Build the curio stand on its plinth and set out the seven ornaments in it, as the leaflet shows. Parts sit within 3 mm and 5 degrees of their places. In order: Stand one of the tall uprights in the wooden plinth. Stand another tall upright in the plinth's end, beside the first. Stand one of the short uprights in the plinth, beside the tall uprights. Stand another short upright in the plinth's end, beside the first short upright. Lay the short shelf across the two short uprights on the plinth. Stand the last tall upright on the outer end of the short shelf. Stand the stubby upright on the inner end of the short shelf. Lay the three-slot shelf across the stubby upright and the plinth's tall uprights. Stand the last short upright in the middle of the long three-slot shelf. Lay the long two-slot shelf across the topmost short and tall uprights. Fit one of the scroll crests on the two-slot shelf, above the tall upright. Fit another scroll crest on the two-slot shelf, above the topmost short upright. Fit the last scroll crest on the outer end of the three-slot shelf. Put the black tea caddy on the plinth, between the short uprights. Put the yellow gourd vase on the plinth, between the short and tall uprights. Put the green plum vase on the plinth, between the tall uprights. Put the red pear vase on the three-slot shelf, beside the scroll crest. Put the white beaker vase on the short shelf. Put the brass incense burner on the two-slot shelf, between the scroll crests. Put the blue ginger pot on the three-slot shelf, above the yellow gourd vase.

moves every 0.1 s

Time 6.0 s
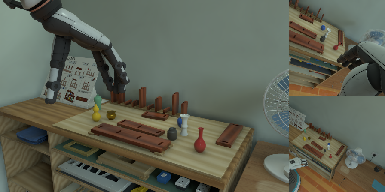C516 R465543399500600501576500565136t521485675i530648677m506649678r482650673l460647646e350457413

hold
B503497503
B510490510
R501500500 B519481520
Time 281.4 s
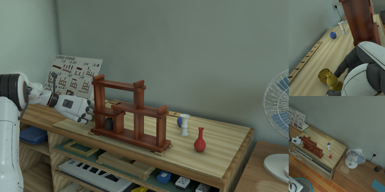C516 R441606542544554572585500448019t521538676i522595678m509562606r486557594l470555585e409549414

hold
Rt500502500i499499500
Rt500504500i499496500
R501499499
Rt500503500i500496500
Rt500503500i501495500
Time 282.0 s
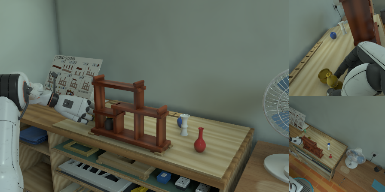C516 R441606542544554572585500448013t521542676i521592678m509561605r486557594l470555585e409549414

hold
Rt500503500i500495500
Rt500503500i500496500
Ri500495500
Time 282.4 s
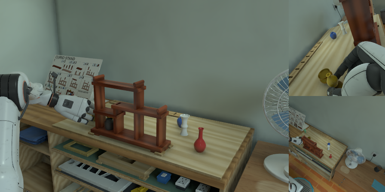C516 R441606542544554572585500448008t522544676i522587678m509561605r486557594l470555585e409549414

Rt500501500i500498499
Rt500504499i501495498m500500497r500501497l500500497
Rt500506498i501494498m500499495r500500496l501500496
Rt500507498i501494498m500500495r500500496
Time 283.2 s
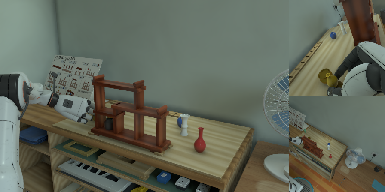C516 R441606542544554572585500448007t521545676i522585678m509562596r486557586l471557577e409549414

Rm500500496r500501496l500501497
Rt501508498m500500496r499501496l500501497
Ri501493498m500500496r499501496l500501497
Ri501492498m500501497
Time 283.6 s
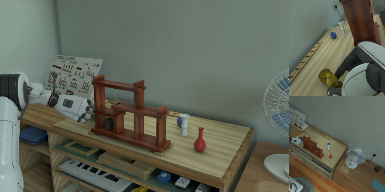C516 R441606542544554572585500448007t521546676i522585678m509562591r486558581l470558573e409549414

R501497498t501508498r500502498l500501498
R500492499m500502498l500501499
R500486498t501509498r500502499
R499482496i501491498r499502499
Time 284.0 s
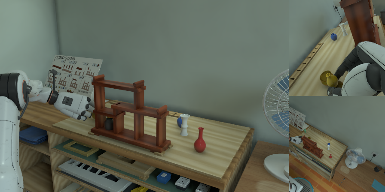C516 R441602541544554572585500448007t521546676i522586678m510564589r486560580l469559572e410548413

R496482489t501510497i501490497
R490487479t502511497i502488496
R486492471
R485495468500501500500
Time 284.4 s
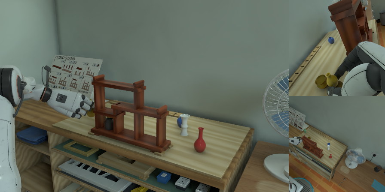C516 R437597532544554572585500448007t522546676i522585678m510564589r485561579l469559572e409543406

R485496468t501511497
R485496468
R485496468
R485496468
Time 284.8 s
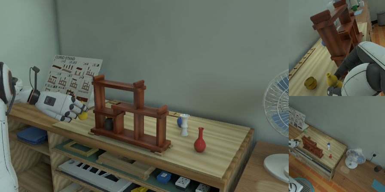C516 R430596519544554572585500448007t522546676i522585678m510564589r485561579l469559572e409538396

R486496468
R488497469
R493498470
R500498472
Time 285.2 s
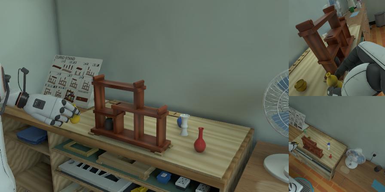C516 R425595505544554572585500447007t522546676i522585678m510564589r485561579l469559572e411534387

R509498475
R518500478
R524501479
R527500480
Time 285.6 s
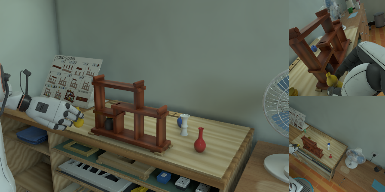C516 R433595496544554572585500448007t522546676i522585678m510564589r485561579l469559572e416531377

R529499480
R530500480
R529500479
R529500479
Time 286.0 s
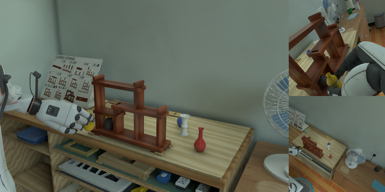C516 R446596488544554572585500448007t522546676i522585678m510564589r485561579l469559572e421530367

R529500480
R530499480
R530499479
R530500479
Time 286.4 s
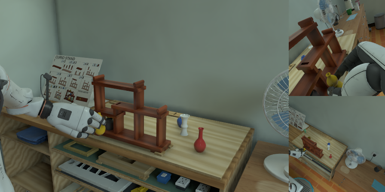C516 R459596479544554572585500448007t522546676i522585678m510564589r485561579l469559572e425530356

R530501482
R531502486500501500500
R530503492
R526503499
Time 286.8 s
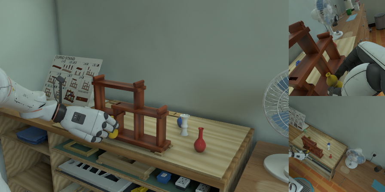C516 R471597475544554572585500448007t522546676i522585678m510564589r485561579l469559572e425531348

R519503504
R513502504
R507500503
hold
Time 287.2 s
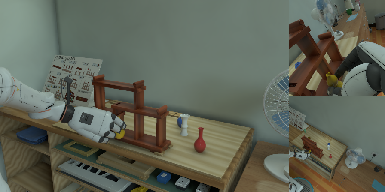C516 R476598476544554572585500447007t522546676i522585678m510564589r485561579l469559572e424530349

hold
R500500499
hold
R501500500
R502499503
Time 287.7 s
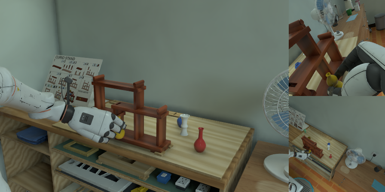C516 R476598477544554571585500447007t522546676i522585678m510564589r485561579l469559572e424530350

R503500504
R503500504
R503500504
R503500504
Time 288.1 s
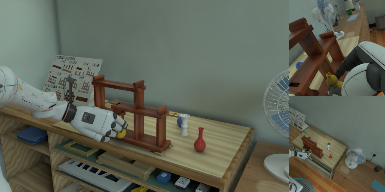C516 R478598479544554571585500447007t522546676i522585678m510564589r485561579l469559572e424530352

R503500504
R503500504
R503500504
R503500504
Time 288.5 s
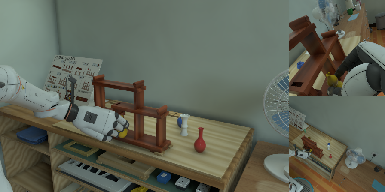C516 R479599481544554571585500447007t522546676i522585678m510564589r485561579l469559572e423530354

R503500504
R503500504
R503500503
R503500503
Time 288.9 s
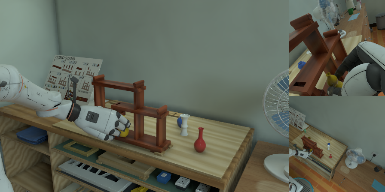C516 R480599483544554571585500447007t522546676i522585678m510564589r485561579l469559572e423530356

R503500503500500499500
R502500502
R501501500
R501501499
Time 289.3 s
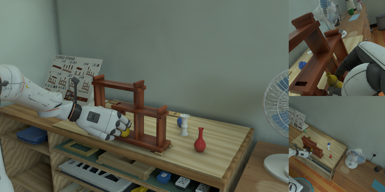C516 R481600484545554571585499447007t522546676i522585678m510564589r485561579l469559572e423530358

R501501499
R501501500
R500501500
R500501499
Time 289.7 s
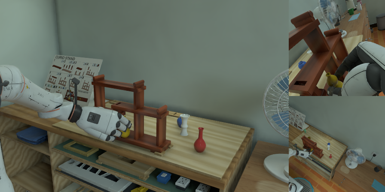C516 R481600484545554571585499447007t522546676i522585678m510564589r485561579l469559572e423530358

R500501499
hold
hold
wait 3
R501500500
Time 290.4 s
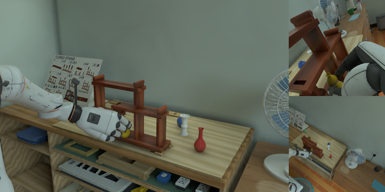C516 R481601484545554571585499447007t522546676i522585678m510564589r485561579l469559572e423530358

hold
hold
R500501499t500510497i501491497
Rt500505499i500496499
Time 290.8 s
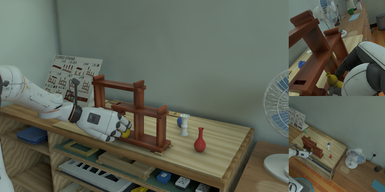C516 R481601484545554571585499447007t522546676i522585678m510564589r485561579l469559572e423530358

Rt500499500i500501500
Ri500501500
Rt500498500i500502500
Rt500498500i500502500
Rt500497500i500502500
Rt500498500i500502500
hold
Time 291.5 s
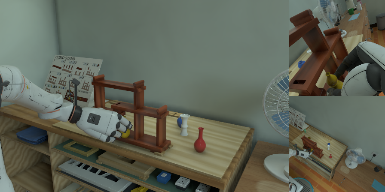C516 R481601484545554571585499447013t522542676i522589678m510564589r485561579l469559572e423530359

Rt500501500
Rt500501500i499502500m500498507r500498506l501498505
Rt499500500m500499506r500498505l500498504
hold
Rm499500503r500500503l500499502
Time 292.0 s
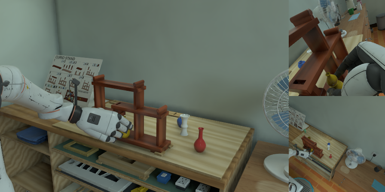C516 R481601484545554571585499447013t522542676i522591678m510563594r486559584l469557576e423530359

R499499498l501500502
R498499496500500501500m500500503r500500503l501500502
R498499494m500500503r500500503l501500502
R498500494m500501505r500500503l500500502
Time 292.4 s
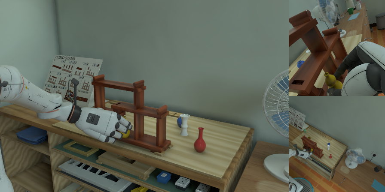C516 R480601483544554571585500447013t521542676i522591678m509562598r486559588l469557579e423530357

R498500495499500500500r500500503l500500502
R498500495t500499500m500500503r500500503l500500502
R498501494499500501500m500500503l500500502
R498502494i499500500r500499502l500500502
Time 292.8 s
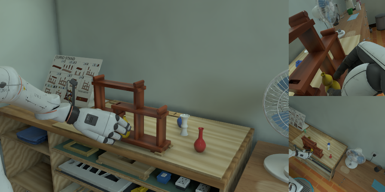C516 R479601480544555571585500447014t521541676i522591678m509562602r486559591l469557581e423530355

R498502496m499500503l501500502
R498503496r500499502
R498503496l501499501
R498503496499500501500m500500501l500499501
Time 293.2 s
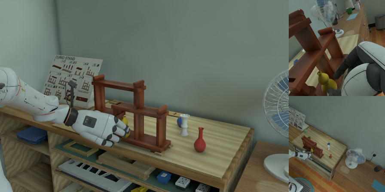C516 R478603479544556570585500447014t521541676i521592678m509562605r486558594l470557584e424530354

R498503496t500503500i500497500l500499501
R498504496t500502500
R498504497t500499500i500499500
R498504497t500499500i500499500
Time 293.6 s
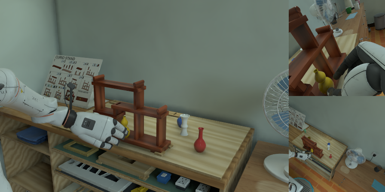C516 R477604477544557570585500447011t521543676i522590678m509562605r486557594l470556584e424530353

R499504498t500504499i500495499m500500499r500500499l501500499
R500504499t500504500i500495500m500500501r500499500l501500500
R501503500m500500501
R501501501t500502501m500500501l500500501
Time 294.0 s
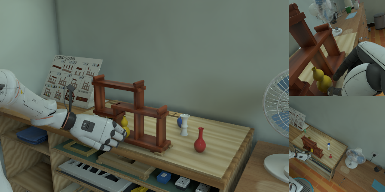C516 R477606477544557570585500447007t521546676i522585678m509562606r486557594l470556584e424530354

R502500502t500499500i500499499
R503499503t500505499i501494498m500500498r500501498l500500499
R503499504t500502500i500501500m499500500r500501500l500499500
R503499504t500504500i500498500m500500499r500500499l500500499
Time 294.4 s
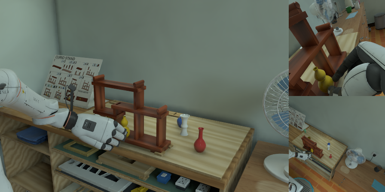C516 R478606479544557570585500447002t521549676i523582677m509562605r486557593l470555584e423530355

R503499503t500503499i500498499m500500497r500500497l500501497
R503499503t501505499i501495499m500500495r500500496l501500496
R504500503t500503499m500500495r500500496l501501496
R504500503i500499500m500500495r500500496l501501497
